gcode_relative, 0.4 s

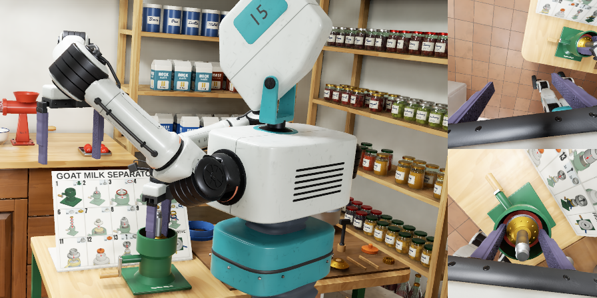R 467 3 934, 0 0 -100, 44 -90 0, 74. L 425 310 1208, 0 0 -100, 0 -100 0, 128. Base. Camera -799 1010 1530, 70 -69 -20, -69 -72 8

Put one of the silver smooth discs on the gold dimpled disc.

T1 G91 G1 X-2.2 Y-2.3 Z36.3 A0.0 B0.0 C0.0 S82.0
